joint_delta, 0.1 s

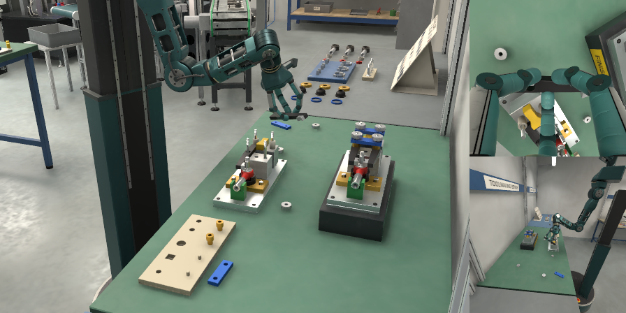R joints -35 9 110 43 -111 73, 359 289 165, 27 28 -92, 87 -49 11, 21, tips 0 -18 151, 13 7 151, -20 11 152. Torso joints 837. Base. Camera 1329 -767 699, -68 59 -43, 66 75 -2

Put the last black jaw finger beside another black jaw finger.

R514493525510496511485t499503499i491501497m519492490 B500500500
